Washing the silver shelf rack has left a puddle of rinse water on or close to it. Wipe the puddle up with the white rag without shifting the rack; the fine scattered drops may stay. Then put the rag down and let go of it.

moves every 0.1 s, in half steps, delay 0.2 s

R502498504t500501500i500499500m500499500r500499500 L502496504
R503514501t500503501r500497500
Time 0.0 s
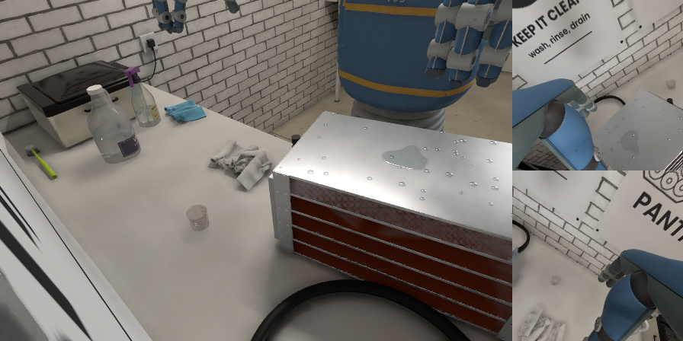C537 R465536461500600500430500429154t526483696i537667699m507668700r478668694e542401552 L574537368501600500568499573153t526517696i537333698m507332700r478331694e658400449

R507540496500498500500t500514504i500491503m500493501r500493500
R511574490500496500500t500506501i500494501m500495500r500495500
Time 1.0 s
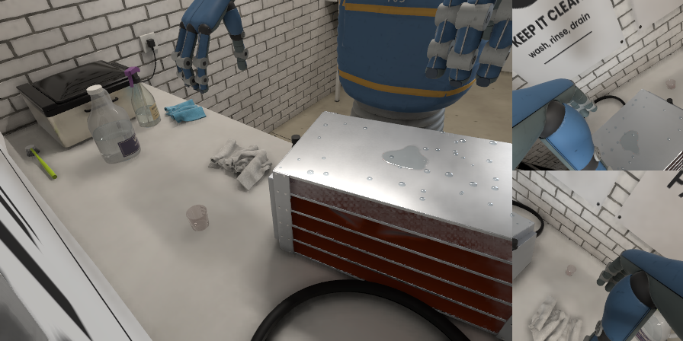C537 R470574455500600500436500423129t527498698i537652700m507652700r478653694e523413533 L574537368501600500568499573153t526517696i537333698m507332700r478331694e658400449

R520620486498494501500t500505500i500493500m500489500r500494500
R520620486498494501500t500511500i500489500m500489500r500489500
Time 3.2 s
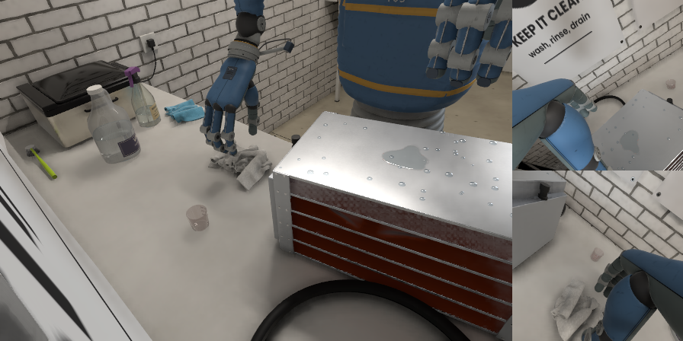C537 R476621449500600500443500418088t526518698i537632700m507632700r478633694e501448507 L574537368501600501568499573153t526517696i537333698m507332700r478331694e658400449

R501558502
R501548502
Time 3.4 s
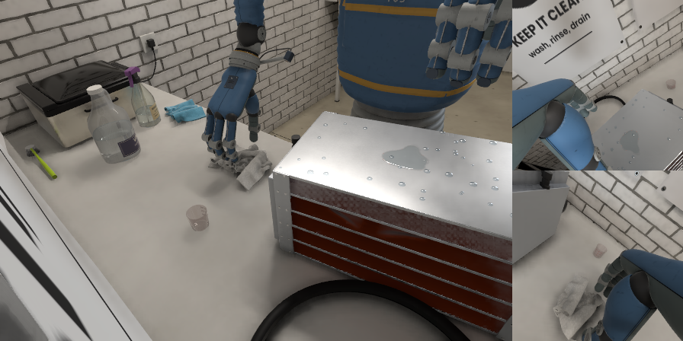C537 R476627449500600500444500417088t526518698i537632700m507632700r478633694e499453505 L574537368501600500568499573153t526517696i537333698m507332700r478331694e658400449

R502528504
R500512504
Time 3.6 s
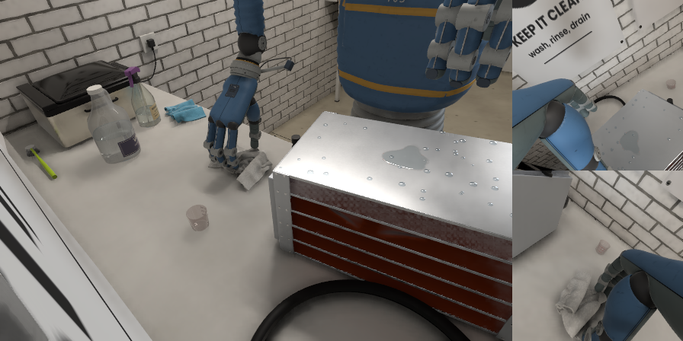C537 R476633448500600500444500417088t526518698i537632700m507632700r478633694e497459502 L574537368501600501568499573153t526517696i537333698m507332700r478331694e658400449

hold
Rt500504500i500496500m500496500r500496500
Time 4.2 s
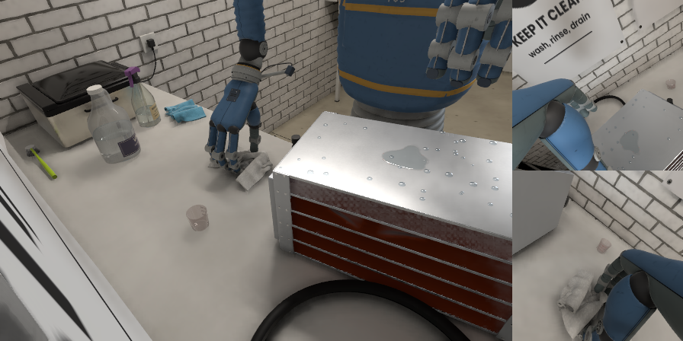C537 R476635448500600499444499417075t526524698i537626700m507624700r478625694e496462501 L574537368501600501568499573153t526517696i537333698m507332700r478331694e658400449

Rt500497500m500487500r500488500
Rm500487499r500488500
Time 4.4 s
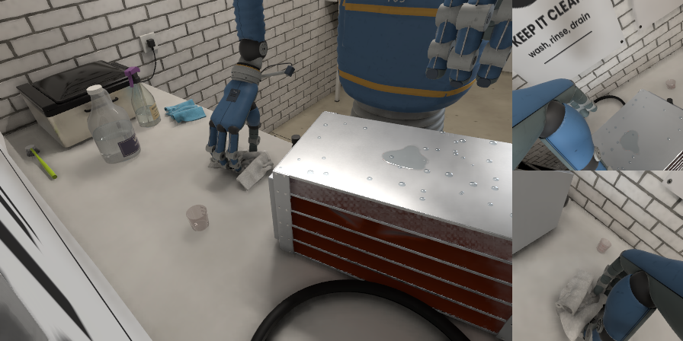C537 R476635448500600499443499418067t526527699i537621700m507619700r478618694e496462501 L574537368501600501568499573153t526517696i537333698m507332700r478331694e658400449

Rt501509499i500495500m500498498r500502500
Rt502524497i500488499m500497497
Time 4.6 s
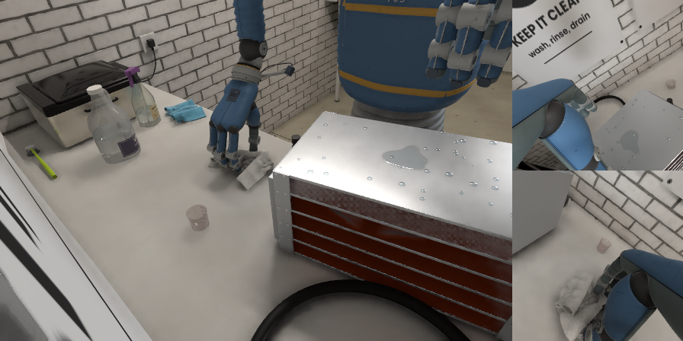C537 R476635448500600499443499418069t526523699i537624699m507613701r478610694e496462501 L574537368501600501568499573153t526517696i537333698m507332700r478331694e658400449

Rt503537493i499481497m500493496r500505500
Rt502536492i499480496m500490497r500499500
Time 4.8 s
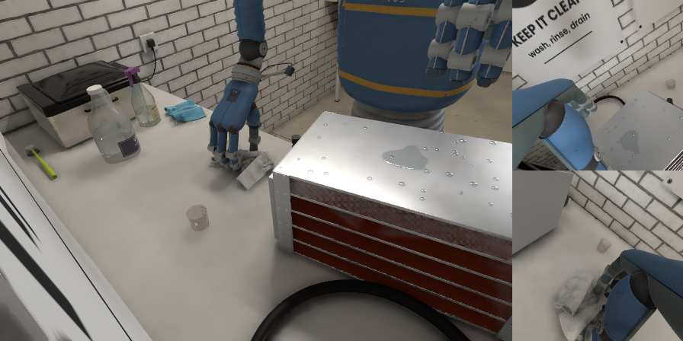C537 R476635448500600499444499417065t526526698i537622699m507612700r478610694e496462501 L574537368501600501568499573153t526517696i537333698m507332700r478331694e658400449

Rt502527493i499482497m501489498r500495500
Rt501519495i500485498m501490499r500493500
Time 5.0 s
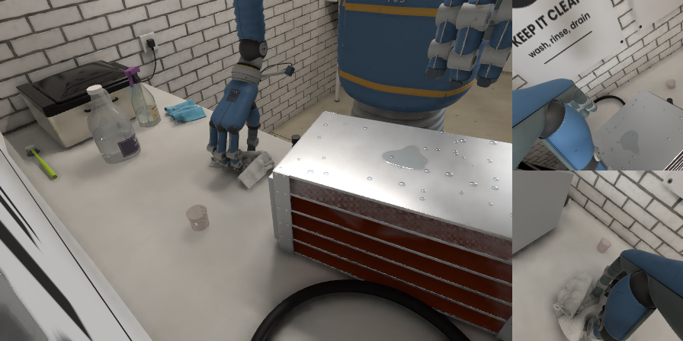C537 R476635448500600499443499418040t528545696i537613698m507609698r478612694e496462501 L574537368501600501568499573153t526517696i537333698m507332700r478331694e658400449

Rt501514497i500486498m500491499r500493500
Rt501514496i500486497m500491499r500494500
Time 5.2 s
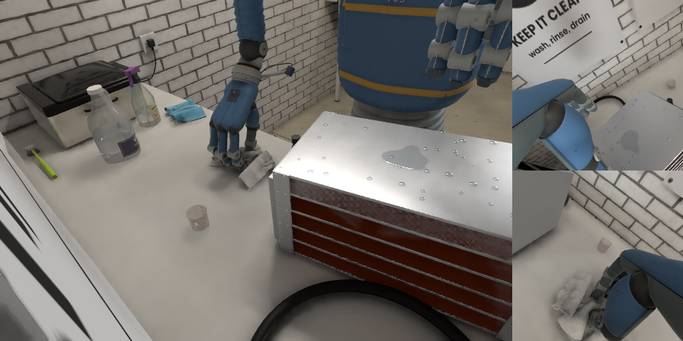C537 R476635448500600499443499418021t529557693i537606698m507603697r478609694e496462501 L574537368501600501568499573153t526517696i537333698m507332700r478331694e658400449

Rt501515496i500486497m500491499r500494500
Rt501516495i500485496m500491498r500495500
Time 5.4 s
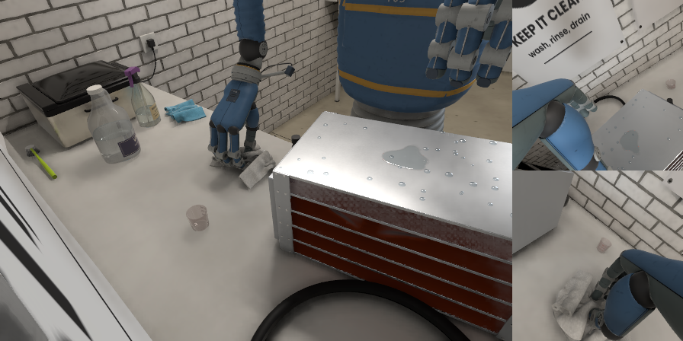C537 R476635448500600499443499418016t528559693i537603698m507599697r478604694e496462501 L574537368501600501568499573153t526517696i537333698m507332700r478331694e658400449

R502500504t501517495i499485497m500491498r500495500
Rt501518494i499485496m501491497r500496500
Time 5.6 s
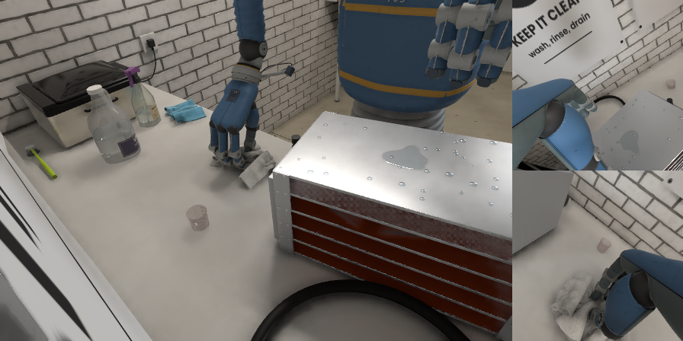C537 R476635448500600499443499418013t529560693i537601698m507597698r478601694e496462501 L574537368501600501568499573153t526517696i537333698m507332700r478331694e658400449

R502498504t501518494i499484496m501491497r500496500
R502486504t501519493i500484495m501491497r500497500
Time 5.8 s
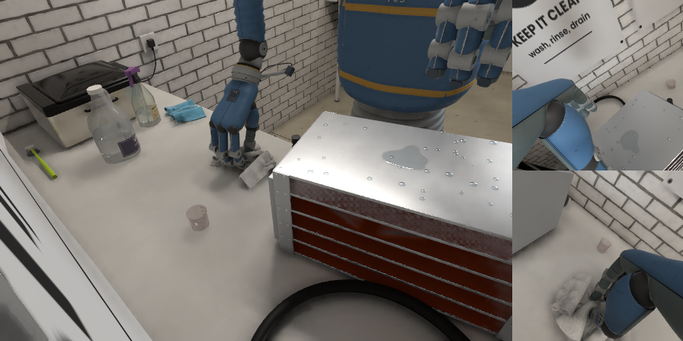C537 R476635448500600499443499418011t529561694i537600698m507595698r478598694e496462501 L574537368501600501568499573153t526517696i537333698m507332700r478331694e658400449

R503472505i500484495m500491497r500497500
R502456504t501518494i499484495m500492498
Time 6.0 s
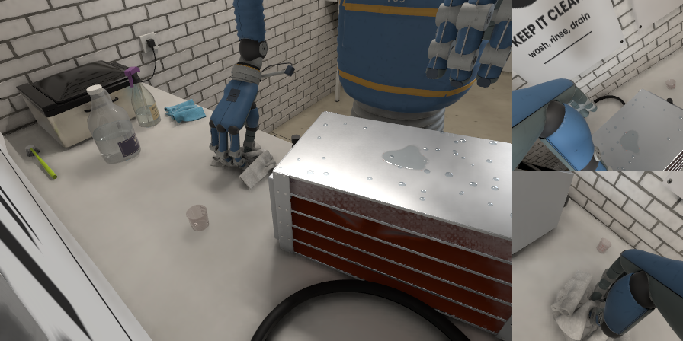C537 R476635448500600499444499417007t529562694i537599698m507593698r478595694e496462501 L574537368501600501568499573153t526517696i537333698m507332700r478331694e658400449

R503444501t501518494i499483495r500498500
R500420500m501494498r500498500
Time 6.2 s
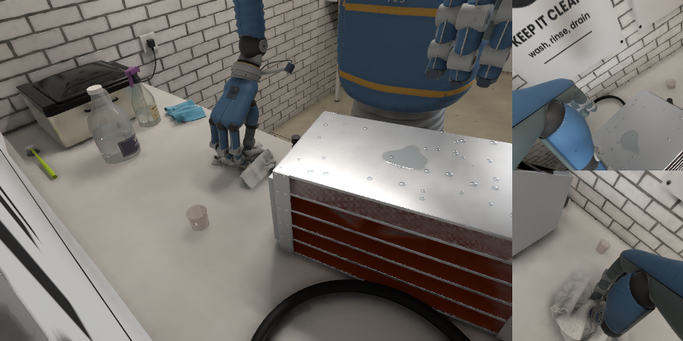C537 R476632449500600499444499417004t528563693i537598698m507589697r478593694e496460502 L574537368501600501568499573153t526517696i537333698m507332700r478331694e658400449

R501402502t502519493i500482494m501493497r500497500
R499386503t502520493i500481494
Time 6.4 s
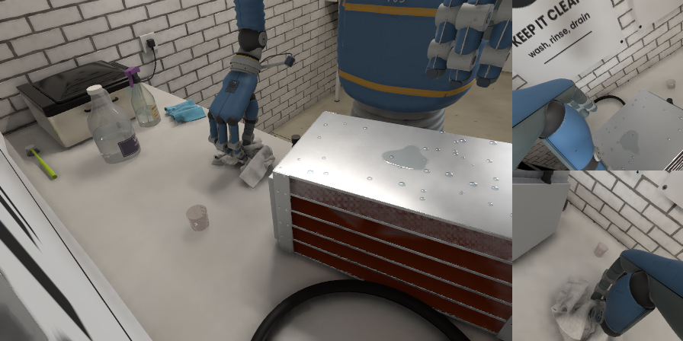C537 R476627448500600499444499417003t528564694i537598699m507588698r478592694e498456503 L574537368501600501568499573153t526517696i537333698m507332700r478331694e658400449

R500380504
R499378503m500493498r500499500
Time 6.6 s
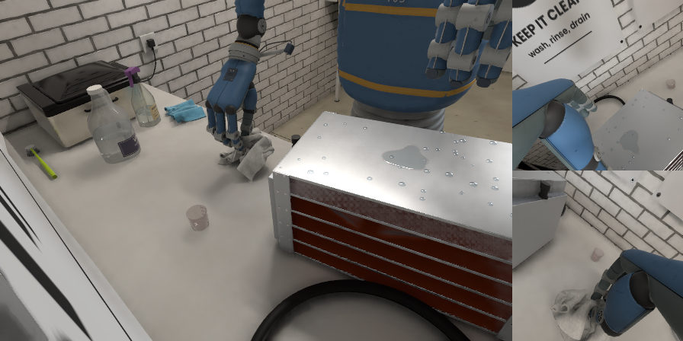C537 R476618448499600499443499418003t528564694i537598699m508588698r478591694e501449506 L574537368501600501568499573153t526517696i537333698m507332700r478331694e658400449

R501376502t501521493i499480494m500492498r500498500
R501378502t501521492
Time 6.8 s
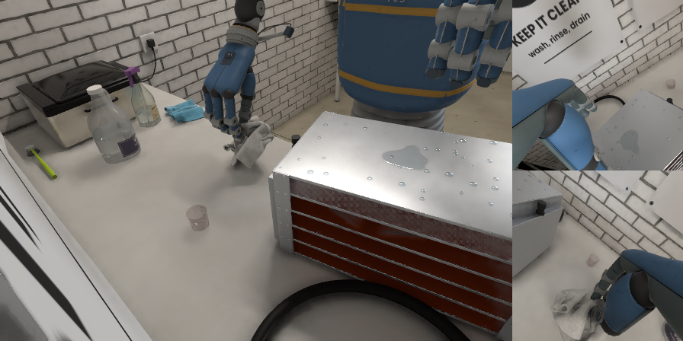C537 R476607449499600499443499418002t529564694i538598699m508588698r478590694e505440511 L574537368501600501568499573153t526517696i537333698m507332700r478331694e658400449

R501378502t501522492i499479494m500492497r500498500
R505380497t502523491i499478493m500491496r500498500
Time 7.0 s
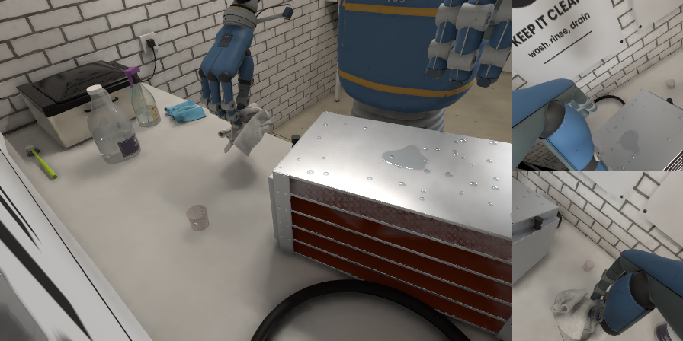C537 R476595448499600499443499418002t529564695i538598700m507586699r478589694e510431517 L574537368501600501568498573153t526517696i537333698m507332700r478331694e658400449

R512382492r500498500
R525386483502490499500t501524491i498478492m501493497r500498500
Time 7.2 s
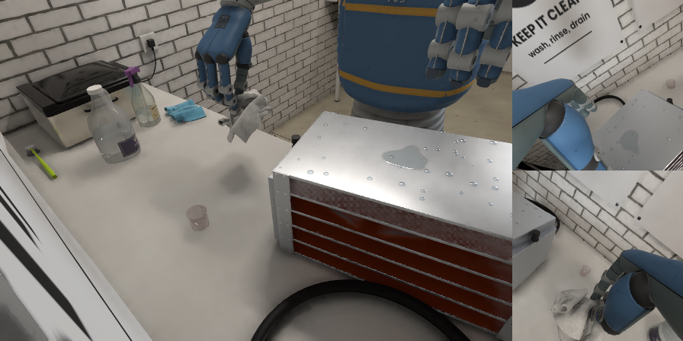C537 R476584448499600499443499418000t529565695i538597700m507584698r478588694e515423523 L574537368501600501568498573153t526517696i537333698m507332700r478331694e658400449

R538392474502480499500
R552404462501470497500i499477492r500499500
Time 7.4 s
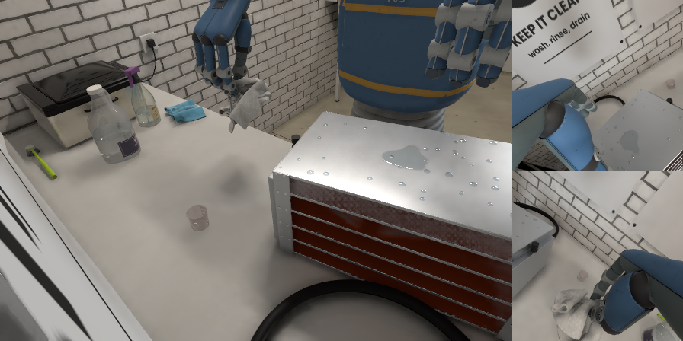C537 R478574447499600499444499417000t529565695i538597700m507583697r478586694e521417528 L574537368501600501568498573153t526517696i537333698m507332700r478331694e658400449

R559418457499468498500r500499500
R553436459499472498500t501524490m501493497
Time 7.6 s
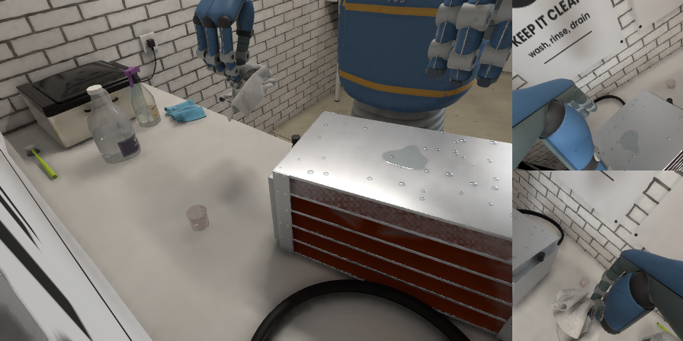C537 R482564445499600500450499413000t529565695i536597700m507583698r478585694e525412534 L574537368501600501568499573153t526517696i537333698m507332700r478331694e658400449

R542454467499478498500
R524472481
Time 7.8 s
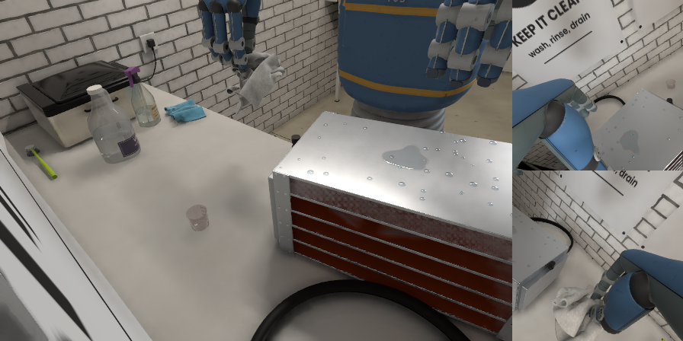C537 R488557440499600500460499409000t530565695i537597700m507582698r478585694e526410539 L574537368501600501568499573153t526517696i537333698m507332700r478331694e658400449

Rr500499500
R501494502
